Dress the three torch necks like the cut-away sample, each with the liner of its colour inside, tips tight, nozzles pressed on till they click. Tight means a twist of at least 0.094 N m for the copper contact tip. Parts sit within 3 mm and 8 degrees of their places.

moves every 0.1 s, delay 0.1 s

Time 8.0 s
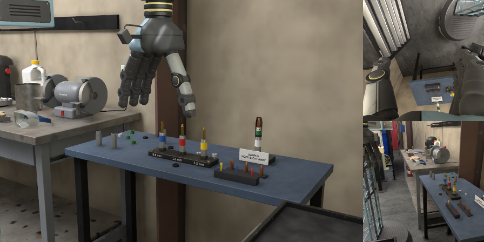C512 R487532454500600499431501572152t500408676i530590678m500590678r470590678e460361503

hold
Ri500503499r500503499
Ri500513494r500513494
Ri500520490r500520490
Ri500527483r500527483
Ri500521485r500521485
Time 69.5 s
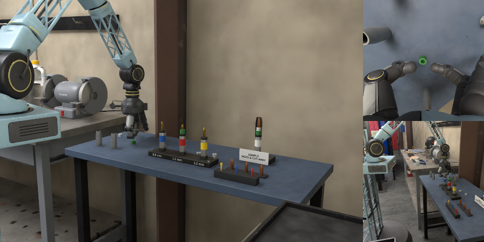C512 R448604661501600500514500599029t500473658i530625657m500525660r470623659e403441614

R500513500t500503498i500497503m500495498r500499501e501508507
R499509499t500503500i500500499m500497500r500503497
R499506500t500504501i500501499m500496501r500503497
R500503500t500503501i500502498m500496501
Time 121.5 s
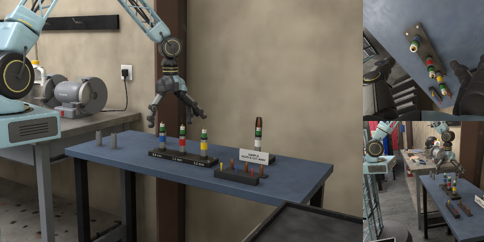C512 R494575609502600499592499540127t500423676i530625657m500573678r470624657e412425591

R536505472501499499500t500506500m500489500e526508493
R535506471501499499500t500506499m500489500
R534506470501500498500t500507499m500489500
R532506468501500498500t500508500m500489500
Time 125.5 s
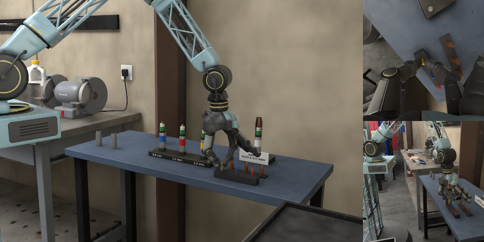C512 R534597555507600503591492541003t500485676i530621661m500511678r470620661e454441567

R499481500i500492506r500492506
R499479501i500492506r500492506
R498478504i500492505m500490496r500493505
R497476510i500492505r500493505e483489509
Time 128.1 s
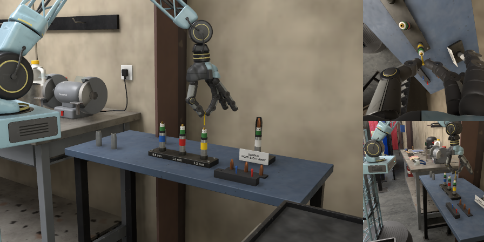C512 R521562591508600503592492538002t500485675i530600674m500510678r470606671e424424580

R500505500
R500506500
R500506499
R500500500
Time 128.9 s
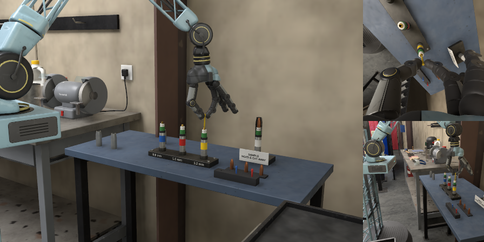C512 R521563591508600503592492538002t500485675i530600674m500511678r470606671e424425580

hold
R499498500
R499496500
R500493500
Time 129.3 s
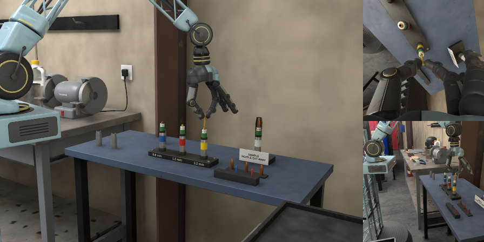C512 R521563591508600503592492538002t500485675i530600674m500511678r470606671e424424580

R500492500
R500494500
hold
hold
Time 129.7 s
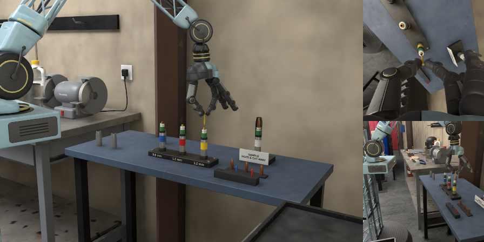C512 R521560590508600503592492538002t500485675i530600674m500511678r470606671e423424579

hold
R500501500
R500503499
R501505499
R500506499
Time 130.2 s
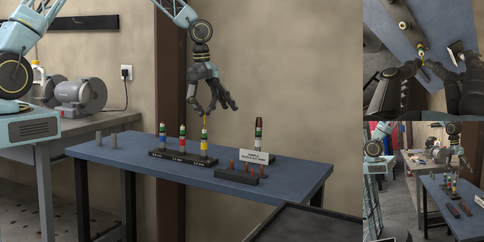C512 R521561590508600503592492538002t500485675i530600674m500511678r470606671e424424579

R500506500
R500506500
R500505500
R500506499
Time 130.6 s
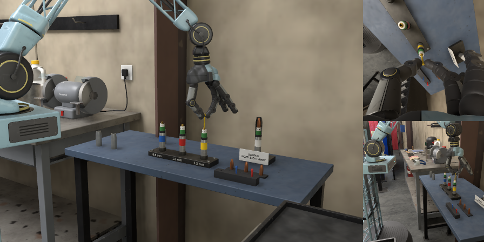C512 R521564590508600503592492538002t500485675i530600674m500511678r470606671e425425580

R499506499501500499500
R499506499
R499505500500500499500
R500505501
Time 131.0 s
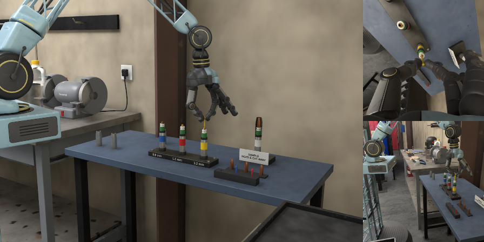C512 R521566590509600503592491538002t500485675i530600674m500511678r470606671e425425580

R500506501500500499500
R500506500
R499506499
R499506500
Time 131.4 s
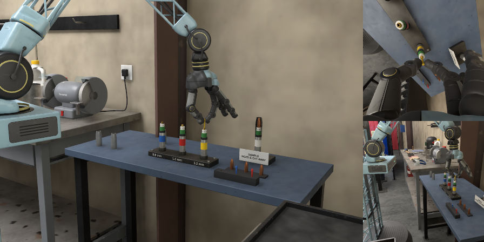C512 R521568590510599503592490538002t500485675i530600674m500511678r470606671e426426580

R500506500
R500506500
R500506500
R500505500
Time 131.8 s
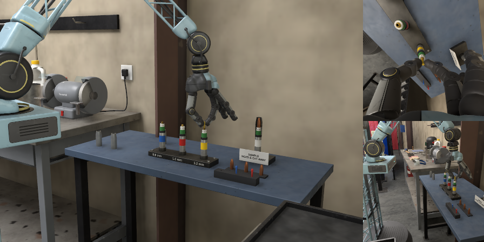C512 R521571590509599503592490538002t500485675i530600674m500511678r470606671e427427581

R500505500t500503499m500495498
R500506500t500501500m500499500
R500505500t500499500m500501500
hold
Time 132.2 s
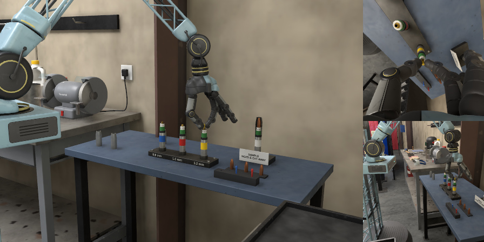C512 R521573590510599503592490538004t500484676i530600674m500512678r470606671e428428581

Rt500499500m500501500
Rt500499500
Rt500495500i500502499m500505500r500501499
Rt500492500i500513492m500507500r500509493
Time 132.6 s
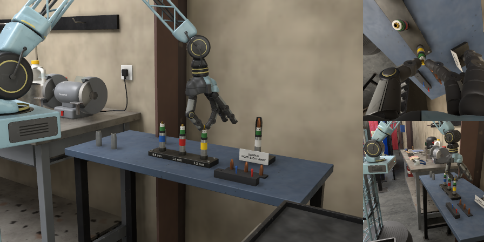C512 R521573590510599503592490538008t500482676i530600674m500514678r470606671e428428581

Rt500494500i500515491m500507500r500511492
Rt500498500i500513491r500513490
R500498499i500511492r500510492
R500493499i500509492r500507494
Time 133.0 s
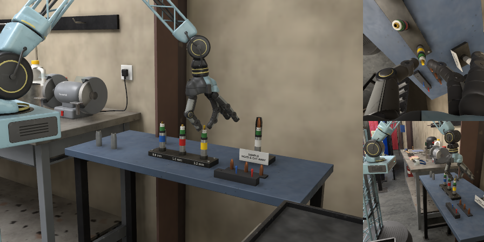C512 R521573590510599503592490538020t500477676i530615665m500520678r470619662e428428581

R503491495i500507494
R507493488i500505496r500502498
R513499477500501500500
R519506466r500501499
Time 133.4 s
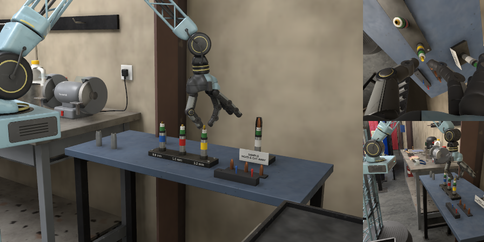C512 R523571587510599503592490538020t500477676i530624657m500520678r470624658e429427579

R523512458e525510488
R526516454500500501500
R526518452500501501500
R526519451
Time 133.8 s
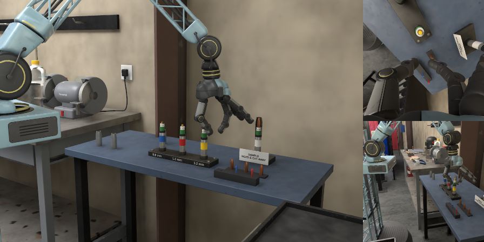C512 R533576568508600503592491537020t500477676i530625657m500520678r470624657e441432573

R525520453500501500500
R523520458
R519519467
R514517475500500500500
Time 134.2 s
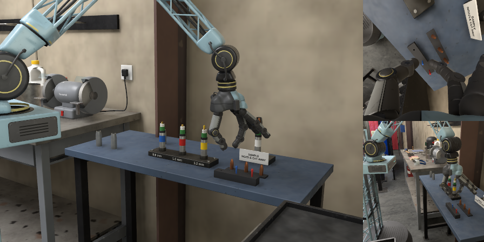C512 R542584553508600503593492537020t500477676i530625657m500520678r470624657e453439565

R508516485
R503516494
R500513499
hold
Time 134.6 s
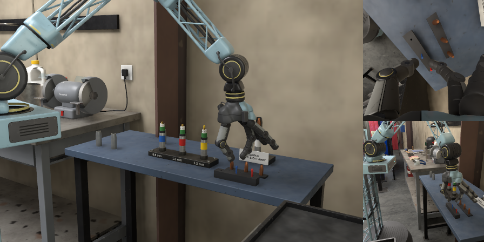C512 R545590547507600503593492537020t500477676i530625657m500520678r470624657e458443563

hold
hold
hold
R501506500e503505504
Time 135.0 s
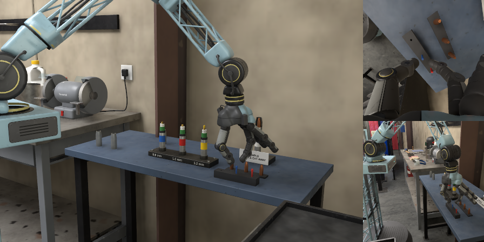C512 R545591547508600503593492537020t500477676i530625657m500520678r470624657e458443563

R501512500t500502500m500498500
R500515501m500497499
R500512501t500505499i500497502m500493498r500496504
R499508500t500502500i500500499m500498500r500501500
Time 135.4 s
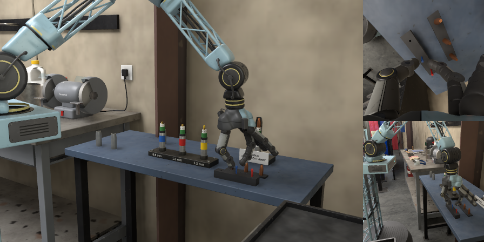C512 R545596547507600503593492537016t500479676i530625657m500518678r470624657e460446564

R500506500t500505500i500501499m500497501
R500503500500501500500m500498501
Rt500504500m500496500
Rt500505500m500495500
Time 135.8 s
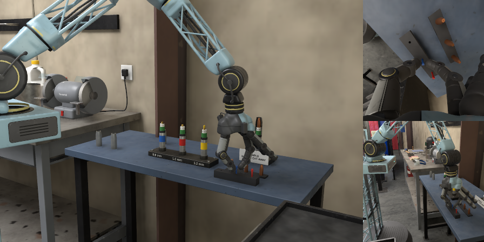C512 R545598547508600503593492536008t500483676i530625657m500515678r470623658e461447564

Rm500495500
Rt500500499m500498499
Rt500503498i500497502m500494497r500499500
Rt500506497i500493506m500490495r500496504
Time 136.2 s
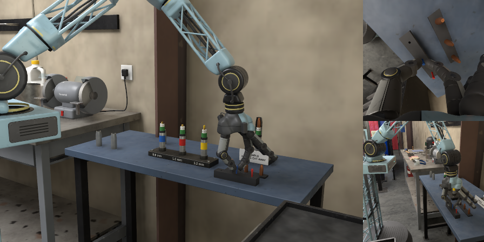C512 R545598547508600503593492536004t500485676i530625657m500512678r470623658e461447564

R500496500t500507497i500493506m500490495r500492506
R500489500t500507497i500492506m500490496r500492506
R500483500i500492506r500492506
R500479499i500492506r500492505
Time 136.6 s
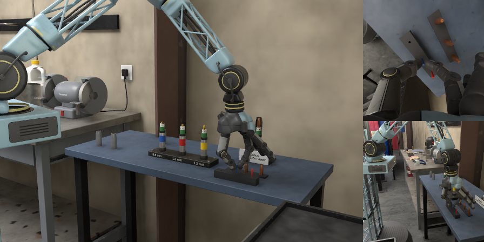C512 R545595548508600503593492536002t500486675i530615664m500511677r470614666e459445564

R498478501i500492505r500492505
R495476506i500492505r500494504
R488475514i500492505r500493504
R481475521500499500500i500492505r500495502
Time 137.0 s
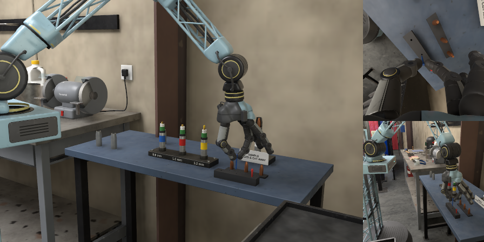C512 R543585550508600503593492536002t500486675i530605672m500511677r470604673e453439564

R474476528
R468477536r500497501e466479518
R464479541r500495502
R462482543499499501500
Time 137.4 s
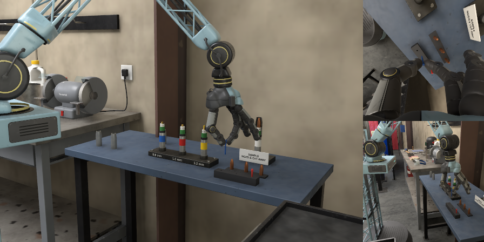C512 R533576561508600503593491536002t500486675i530599675m500511677r470599674e440430570

R462483541
R462484542500499501500
R462484543
R462484543500499501500
